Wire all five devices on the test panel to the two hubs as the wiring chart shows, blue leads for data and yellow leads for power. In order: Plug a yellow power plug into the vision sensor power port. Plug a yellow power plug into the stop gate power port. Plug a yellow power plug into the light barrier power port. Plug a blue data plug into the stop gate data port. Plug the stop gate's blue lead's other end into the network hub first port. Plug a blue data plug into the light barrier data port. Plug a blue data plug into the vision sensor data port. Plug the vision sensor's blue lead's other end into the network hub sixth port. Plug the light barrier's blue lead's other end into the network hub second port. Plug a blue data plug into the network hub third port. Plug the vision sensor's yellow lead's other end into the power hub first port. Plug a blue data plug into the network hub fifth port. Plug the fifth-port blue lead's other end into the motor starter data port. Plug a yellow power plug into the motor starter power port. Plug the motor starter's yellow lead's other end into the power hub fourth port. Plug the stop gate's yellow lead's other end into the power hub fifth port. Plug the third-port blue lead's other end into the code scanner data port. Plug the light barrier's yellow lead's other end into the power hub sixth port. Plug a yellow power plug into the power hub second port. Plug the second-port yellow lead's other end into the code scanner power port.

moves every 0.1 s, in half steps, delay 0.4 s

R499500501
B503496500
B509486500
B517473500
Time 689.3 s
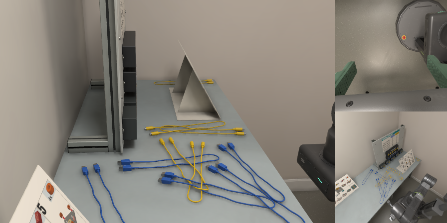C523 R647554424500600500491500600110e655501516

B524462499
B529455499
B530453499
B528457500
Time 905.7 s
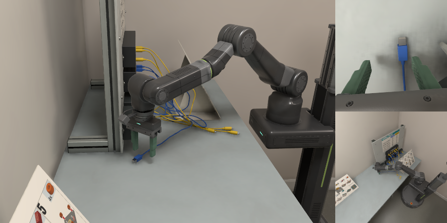C523 R478642492500600500418500557062e555554534

R497532494501500499500
R497536494
R497528497
R500514500500502500500
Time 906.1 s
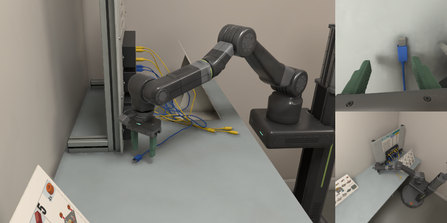C523 R477643492500600500418500557062e555555533

R501504501
hold
R501496501500498500460
R501498501500498500460
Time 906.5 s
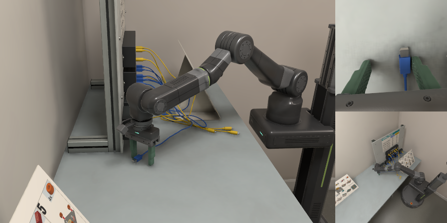C523 R476650491501600501418500557062e553560531

R501498501500500500460
hold
R501496501500500500460
R503498503500500500461
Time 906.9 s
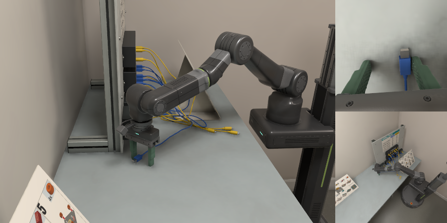C523 R476650491501600502418500557062e553560531

hold
hold
hold
hold
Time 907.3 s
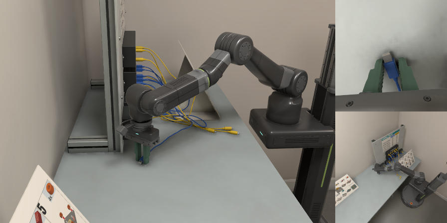C523 R476650491501600502418500557022e553560531

hold
hold
hold
hold
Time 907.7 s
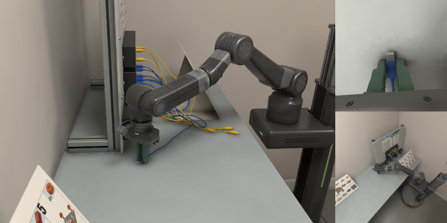C523 R476650491501600502418500557015e553560531

R501496504
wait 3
R501468504500502500500
R503434506500506500500
R504404507499512501500
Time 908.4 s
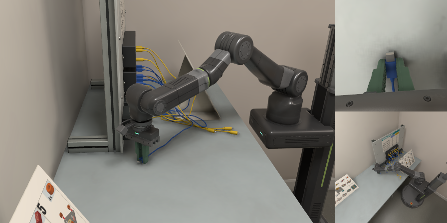C523 R476650491501600502418500557015e553560531

R510394510500518500500
R521394511500526500500
R532408514499532501500
R543440525499538501500
R550472541499546501500
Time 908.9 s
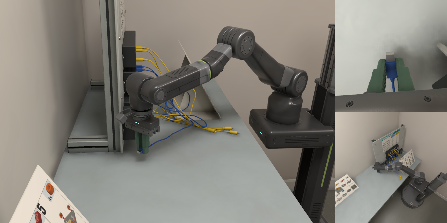C523 R477638492501600501421500561015e555555533

R550500563500558500500
R544516576500564500500
R529526575500558500500
R506530565500546500500
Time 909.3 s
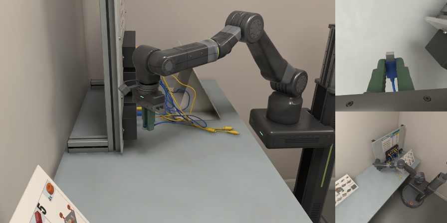C523 R484619496500600500441500580015e565538541

R469540548500530500500
R439550535500516500500
R434548520500508500500
R447536511
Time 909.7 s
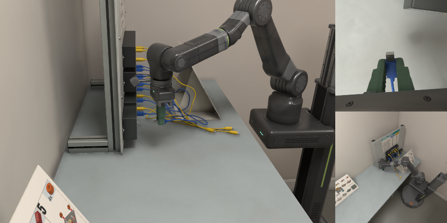C523 R491623511500600500480500598015e569529549

R472518505
hold
hold
hold
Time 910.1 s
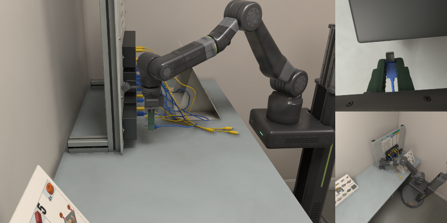C523 R481632517500600500492500600015e560537548

hold
hold
R499498501
R494498500
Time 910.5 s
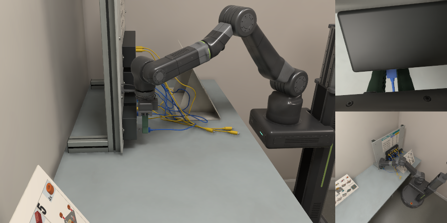C523 R477635517500600500492500600015e557540548

R492498500
R490498501
R484498501
R482498501
R482494501
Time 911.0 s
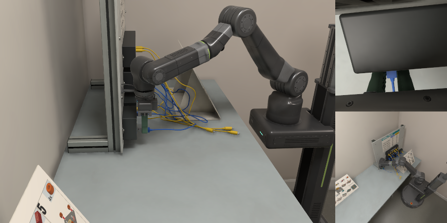C523 R476635517500600500492500600015e557541548

hold
R497494503
R500494503
R501494501
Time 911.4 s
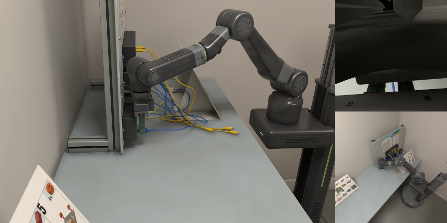C523 R473635517501600501491500600015e554544547

R501494501499500501500
hold
hold
hold
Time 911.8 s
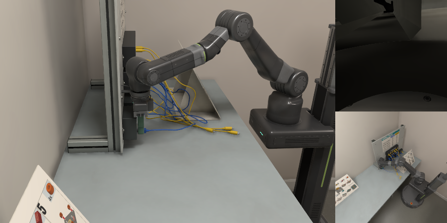C523 R473635516501600500491500600015e554544547

R501496504500500500510
hold
hold
R501498501
R503500500
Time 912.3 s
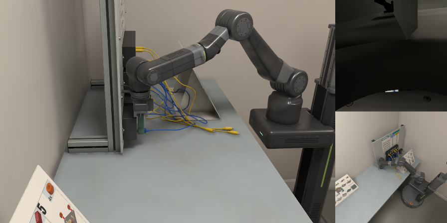C523 R473635516501600500491500600015e554544547

R506498500
R508496503501500501475
hold
R504498502
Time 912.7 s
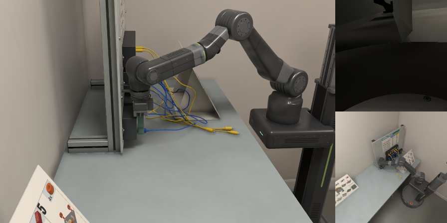C523 R473635517501600500491500600025e554544547

hold
hold
hold
hold
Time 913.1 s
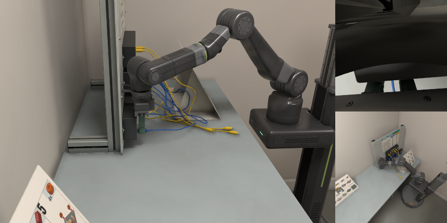C523 R474635517500600501491499600015e555543547

R499498501499500501500
R496500501
R484500501498500504500
R475500499498500507500
R476500501
R484500501
R493500501498500504500
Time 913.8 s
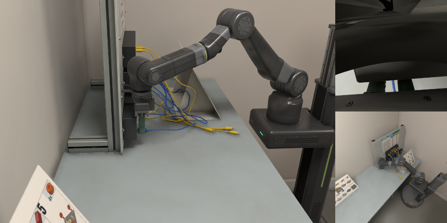C523 R474635517500600500491500600015e555543547

R500498503499500501500
R501498501500500500500
hold
hold
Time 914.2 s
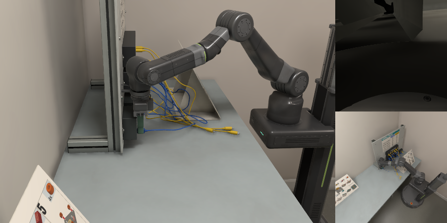C523 R473635516500600500491500600015e554544547

R500498503
R500496503500500500512
hold
hold
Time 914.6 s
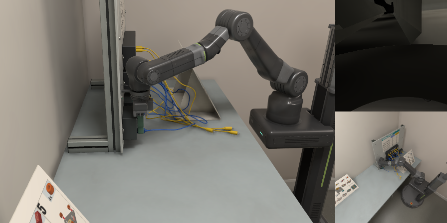C523 R473635516500600500491500600015e554544547

hold
R504494502
R511474503
R521454505500496500500
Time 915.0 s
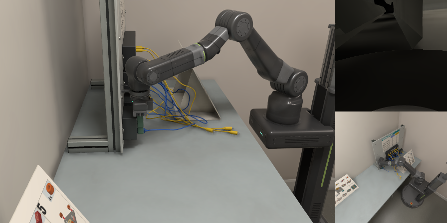C523 R473634517500600500491500600027e554544547

R535452508499482501500
R545464513499464501500
R553478519500444500500
R559490525500428500500
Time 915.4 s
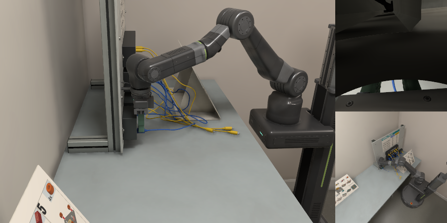C523 R475630517500600500490500600027e557540548

R561498528499420501500
R561500528499420501500
R560502526499418501500
R560504526499418501500
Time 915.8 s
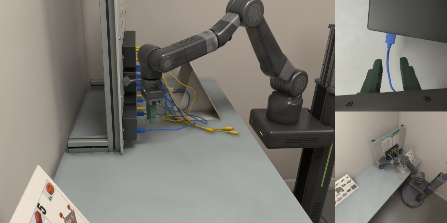C523 R486625520500600500453500588027e566530552

R561504528499418501500
R561504528499418501500
R561504528497418500500
R563504529499418499500
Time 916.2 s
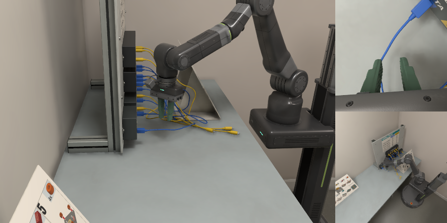C523 R498626526499600498411500545027e574522557

R564502533499420499500
R564502536497422500500
R568502543496426498500
R572504551497430497500
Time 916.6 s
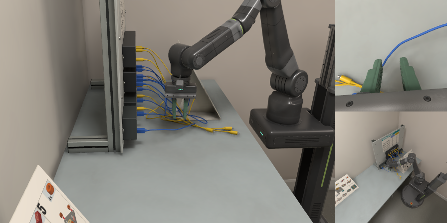C523 R512627531501600496401500485027e582515562

R572506559497442497500
R567512563497456497500
R552528550500472497500
R536546529500486497500
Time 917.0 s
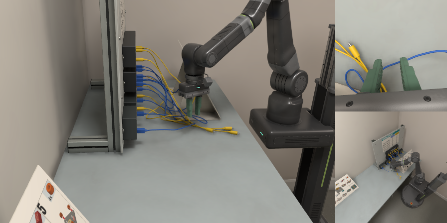C523 R526628540504600495424500435027e591510568

R521556511
R511552500500498500500
R506532497
R503510500
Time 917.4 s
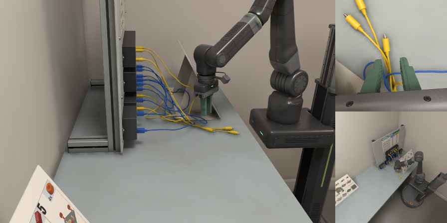C523 R537634550507600495441500419027e594508571

hold
hold
R503508497500500500495
R504516493
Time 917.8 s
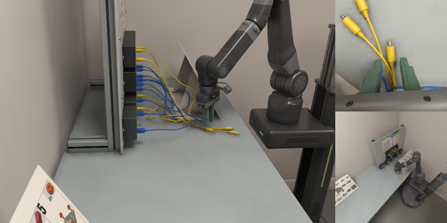C523 R539642550507600495442500419027e590510568

R504520493
R504518496
R504516499
R504514499
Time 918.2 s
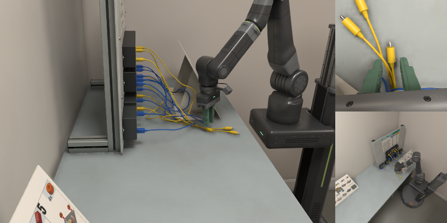C523 R539643550507600495442500419021e589511567

R504512499
R503510500
R501506501
hold
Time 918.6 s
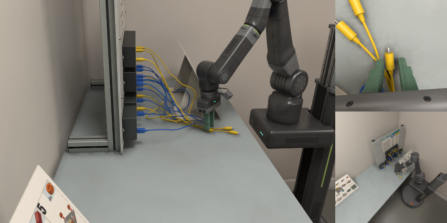C523 R540647549507600495442500419022e587512565

R500502500500500500478
hold
hold
hold
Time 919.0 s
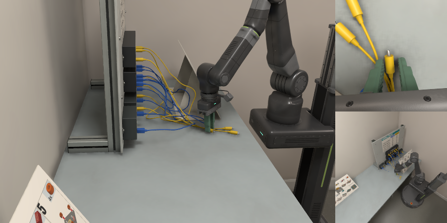C523 R540648549507600495442500419021e586513565

hold
hold
hold
hold
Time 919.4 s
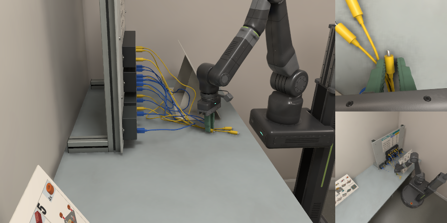C523 R540648549507600496442501419012e586513564

hold
R496474504500510500500
R490450507501520501500
R483442511504532504500
R477450508507542507500
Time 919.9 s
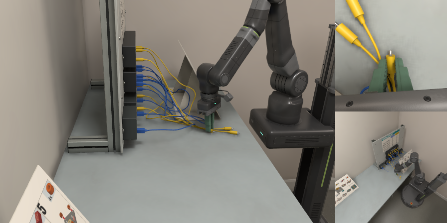C523 R540648549507600496442501419012e586513564

R470458498511540509500
R466458488517534512500
R461448479526532516500
R453432476532534519500
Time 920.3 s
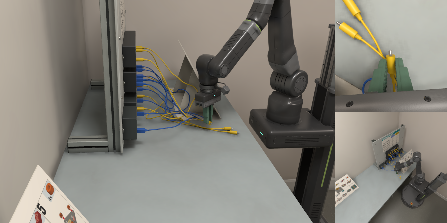C523 R536638550504600497425501434012e592509569

R449418490528538515500
R450410514522542509500
R453408541511548503500
R456412558503550500500
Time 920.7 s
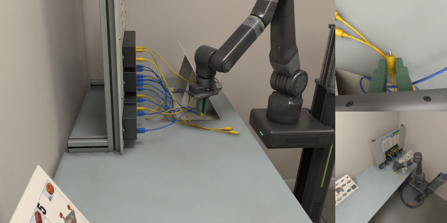C523 R527626546494599515411501455012e595509567

R457418571497550500500
R457424574493548501500
R458428578490548501500
R456432582490548501500
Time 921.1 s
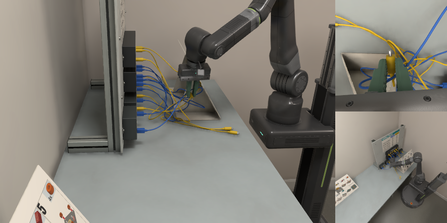C523 R517607553498597526401501488012e594508569

R455438583490546504500
R453440585490546504500
R452442589491548505500
R450446590491548505500
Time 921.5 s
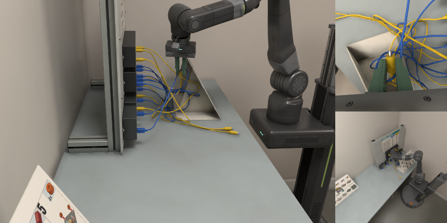C523 R507592569505598518403501525012e591508577

R449452589491548508500
R447454590493548510500
R447458593493548510500
R447466593491550511500
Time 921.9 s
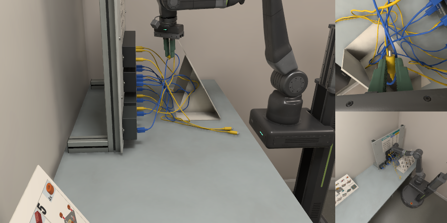C523 R496579587507599508418501557012e584510584

R446480592494552511500
R446496589497554511500
R448522582498556510500
R451542568498552510500
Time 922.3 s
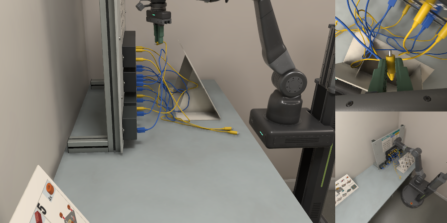C523 R484571607501600500444501583012e575514592

R456546544501536507500
R465540521501520504500
R481522506500510503500
R496506501
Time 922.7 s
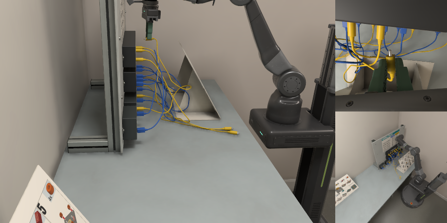C523 R472575625493600498482501598012e565521599

hold
hold
hold
hold
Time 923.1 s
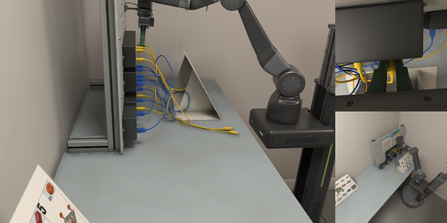C523 R467581628491600499492501600012e561524601

R503498497
R502498496
hold
hold
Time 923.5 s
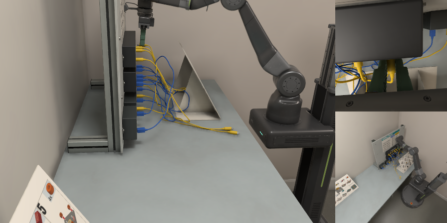C523 R467581628491600499492501600012e561524601

hold
R500498500
R497498500501500501500
R493500498
R490500498
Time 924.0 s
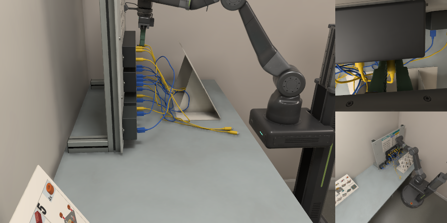C523 R467581627491600499491501600012e561524601

R490498498
R487498498
R479498498501500504500
R472500496500500508500
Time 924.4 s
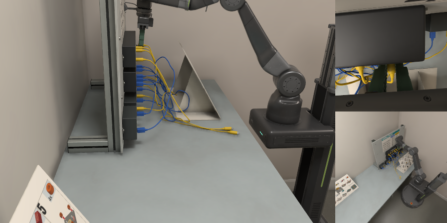C523 R466581627491600499492500600012e560525600

R473500498
R484498498
R492498500501500504500
R497498500501500501500
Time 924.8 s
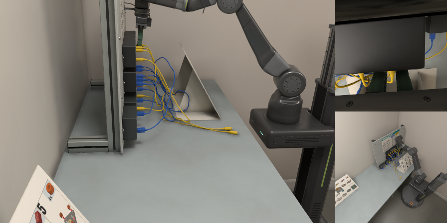C523 R463581627491600499492500600012e557528601

R500498500
hold
R499498499
hold
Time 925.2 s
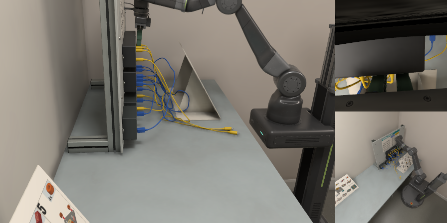C523 R463581627492600499491500600012e557528601

hold
hold
R501498499500500500515
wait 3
R504492499
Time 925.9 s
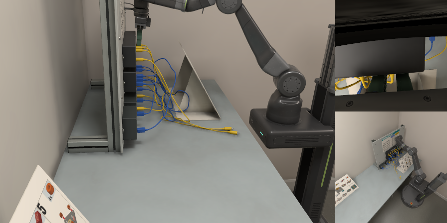C523 R463581627492600499491500600012e557528601

R514474498
R523454495501496501500
R533454480500486503500
R541468462500474503500
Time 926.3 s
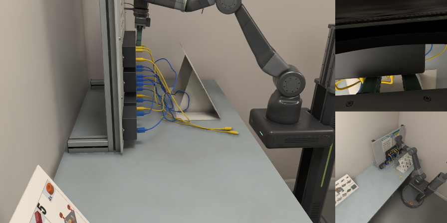C523 R463581627492600499491500600027e557528601

R549486438500458503500
R554496420498446504500
R554504411497440506500
R554510411497438506500
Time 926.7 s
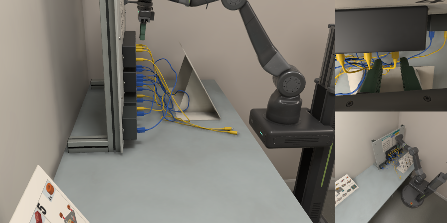C523 R470573623490600499481500598027e564521599

R553516410496438504500
R553518410496440504500
R552520413494438503500
R552522415494438503500
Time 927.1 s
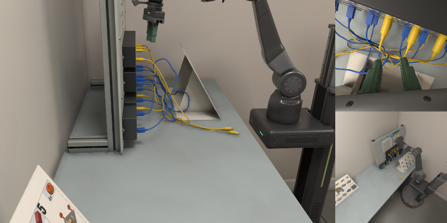C523 R479573607488599494446499584027e575514594

R551526417494438503500
R554528420493436501500
R556532423493436501500
R558536427494436500500
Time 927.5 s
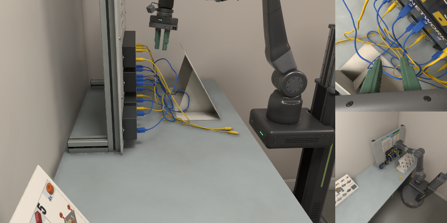C523 R492578586491598484411499546027e589508588

R559538434494434500500
R560540441493434498500
R565542450492434497500
R569546454492434497500
